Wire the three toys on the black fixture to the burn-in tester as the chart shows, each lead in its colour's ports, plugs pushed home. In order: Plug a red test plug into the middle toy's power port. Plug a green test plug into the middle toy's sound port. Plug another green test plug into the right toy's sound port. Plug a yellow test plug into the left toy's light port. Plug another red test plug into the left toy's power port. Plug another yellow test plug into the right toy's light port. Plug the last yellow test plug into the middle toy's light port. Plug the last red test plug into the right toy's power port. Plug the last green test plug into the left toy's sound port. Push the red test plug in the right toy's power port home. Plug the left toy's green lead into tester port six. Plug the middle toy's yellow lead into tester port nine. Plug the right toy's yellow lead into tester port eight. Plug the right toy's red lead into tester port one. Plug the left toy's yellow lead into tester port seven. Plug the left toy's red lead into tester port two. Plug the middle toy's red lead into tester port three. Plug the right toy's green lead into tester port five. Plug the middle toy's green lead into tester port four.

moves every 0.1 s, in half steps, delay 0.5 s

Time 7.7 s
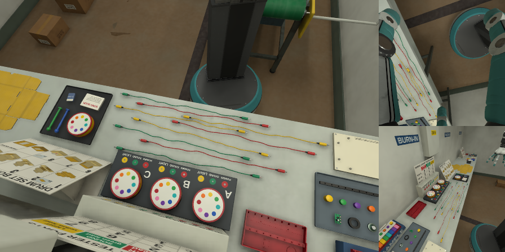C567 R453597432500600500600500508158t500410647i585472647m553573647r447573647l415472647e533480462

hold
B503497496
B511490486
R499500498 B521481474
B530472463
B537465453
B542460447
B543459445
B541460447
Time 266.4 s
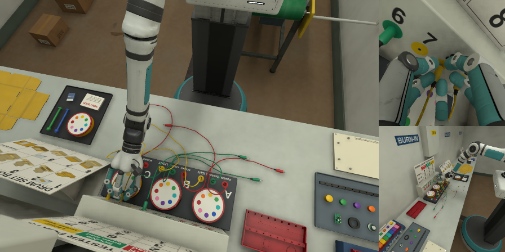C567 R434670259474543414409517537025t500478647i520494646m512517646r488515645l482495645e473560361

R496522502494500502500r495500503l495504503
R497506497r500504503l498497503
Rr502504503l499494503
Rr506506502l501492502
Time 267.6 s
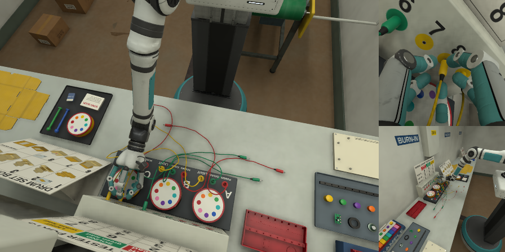C567 R434674261473528408407517532031t500477647i523493647m514519647r485520647l477493647e471570361

Rt500506500i495502500m497495500r503495500l506502500
Rt500506500i495502500m497495500r503495500l506502500
Rt500501499i499500499m499499499r504495499l506502499
R495504493r503497499l507502499
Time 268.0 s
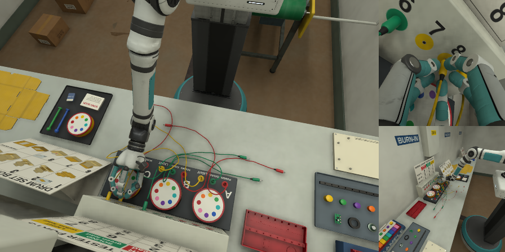C567 R434674261473528408407517532021t500483647i518494647m511515647r488516647l482494647e471570361

R493502488t500507497i492502496m495493496r505494496l509503497
R494502485t500518490i477507486m486480486r513482485l521507485
R493502483t500527482i467511474m479471473r520473473l532510471
R492502480t500531475i461512464m476466463r523468463l538512461
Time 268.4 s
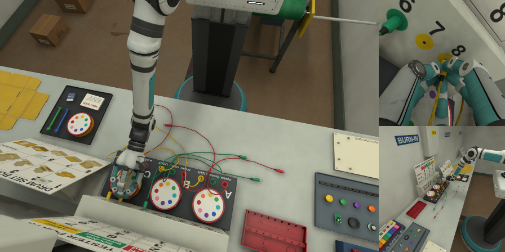C567 R434674261473528408407517532010t500489648i514496648m508511648r492511648l488496648e471570361

R492502480t500530476i462512465r523468464
Rt500530477m477467464l537511463
R491502482i463511466r523469465
hold
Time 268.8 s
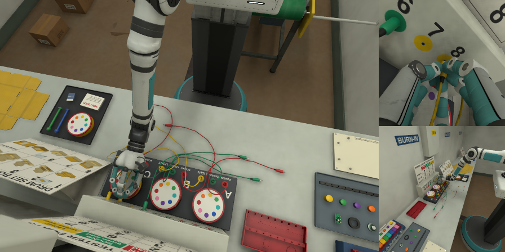C567 R433674260473528408407517532007t500490647i512496646m507511647r493510647l490497648e471570360

hold
hold
R492502486
R491502484
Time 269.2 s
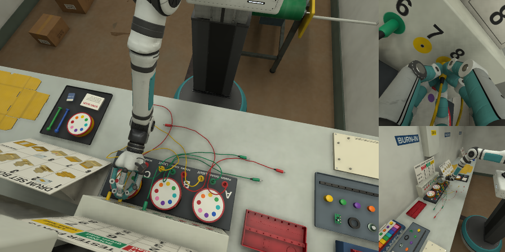C567 R433673259473528408407517532005t500491646i511498646m506510646r493509646l491498647e472571360

R491502482
R490500480
hold
R489498479
hold
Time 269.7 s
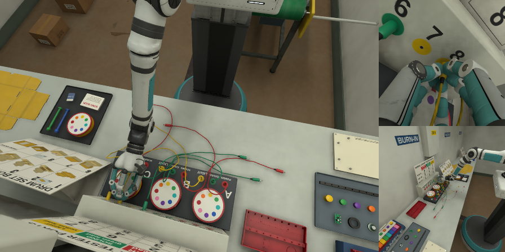C567 R433673259473528408407517532005t500491646i511498646m506510646r493509646l491498647e472571360

hold
R494504491500500500500t500529478i464511468m478467466r523469466l536511465
R494504490t500518487i475507480m485477479r516479479l525507478
Rt500497496i497500495m499496494r502498494l502500494
R494504490t500484501i512495501m508509500r493511500l486495500
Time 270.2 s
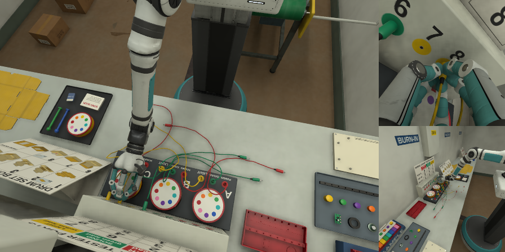C567 R433673258473529408407517532005t500491646i511498645m506510646r493509646l491498647e472571360

R495504493t500483501i515495502m510512501r492514501l484495501
R497504499t500484502i516495503m511513503r491515503l483495502
R501502508t500495500i508497501m505506501r496507501l492497501
R502502514i502499500r499501500l498499500
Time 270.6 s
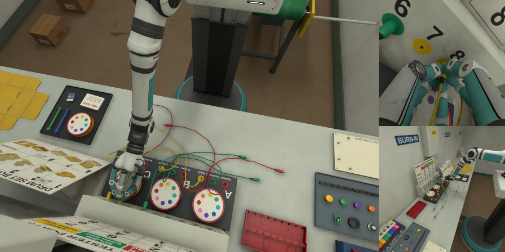C567 R433673258473528408407517532006t500490646i511497645m506510646r493509646l490497646e472571360

R502498514t500502500i499500500
R503492512m499499500
R503484507
R503482503
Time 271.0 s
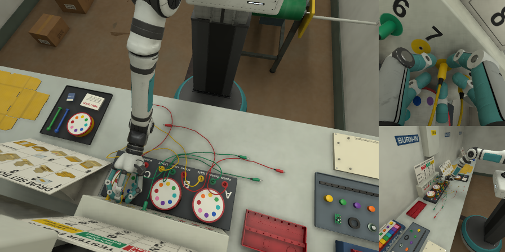C567 R433673258473528408407517532038t500472647i525492646m515521646r485522646l475492646e472571360

R502476499
R501474497
R501472502
R504470509
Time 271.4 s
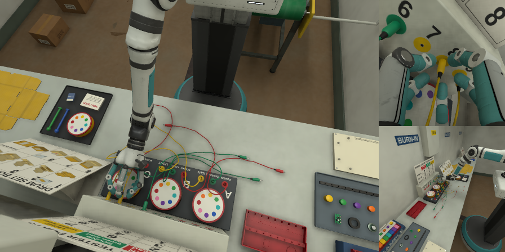C567 R434671262473528408407517532037t500474647i525492646m516522646r485522646l475491646e472567361

R506466526501506497500
R508464540500514496500
R504468563503524490500
R499478582504534488500
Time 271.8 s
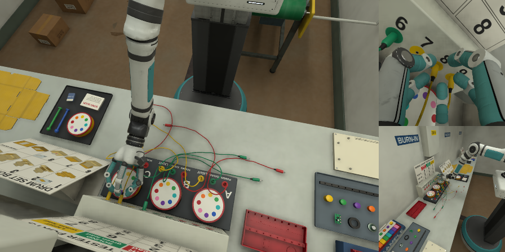C567 R435666263473528408407517533036t500474647i525492646m515521646r485521646l475491646e472561361

R494486591506538487500
R491492594506538487500
R490494597505538485500
R492498596505540485500
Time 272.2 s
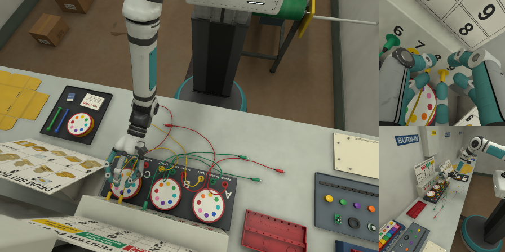C567 R437656271467530410410519539036t500474647i525492646m515521646r485521646l475491646e474550363

R493504594506540487500
R493514589506540487500
R490524586505540485500
R489532584505540485500
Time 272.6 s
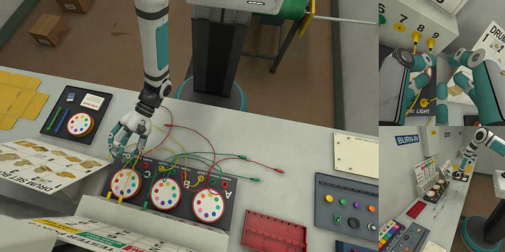C567 R436653292448537423426526563036t500474647i525492646m515521646r485521646l475491646e479536367

R488540583506540487500
R487548581506540487500
R488554583505540485500
R490558582505540485500
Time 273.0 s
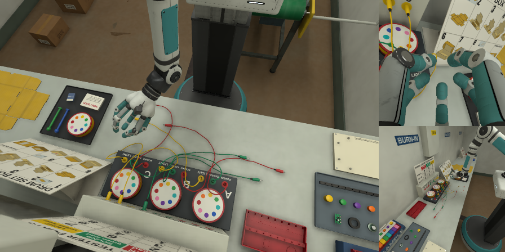C567 R435653313432546442451530582036t500474647i525492646m515521646r485521646l475491646e482528370

R491562579507538486500
R491564575507538486500
R492568570506538487500
R493572563506536487500
